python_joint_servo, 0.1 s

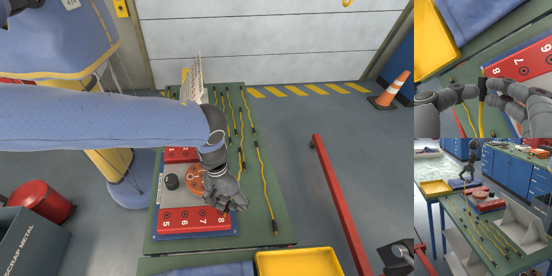R joints 92 58 -115 95 -60 -16 -37, 806 -522 167, 24 -13 -96, -92 28 -27, 9, tips 0 -17 159, 15 14 161, -15 14 160. Torso joints 937. Base. Camera 793 -788 808, -13 65 -75, 98 18 -1
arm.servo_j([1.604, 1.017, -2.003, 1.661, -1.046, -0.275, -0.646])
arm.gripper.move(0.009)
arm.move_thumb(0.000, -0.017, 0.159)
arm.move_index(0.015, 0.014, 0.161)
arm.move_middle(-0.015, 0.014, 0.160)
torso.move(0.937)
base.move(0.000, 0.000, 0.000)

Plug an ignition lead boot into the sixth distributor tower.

arm.servo_j([1.595, 1.156, -1.956, 1.803, -0.838, -0.279, -0.607])
arm.gripper.move(0.000)
arm.move_thumb(0.000, 0.000, 0.148)
arm.move_index(0.015, -0.002, 0.151)
arm.move_middle(-0.015, -0.001, 0.151)
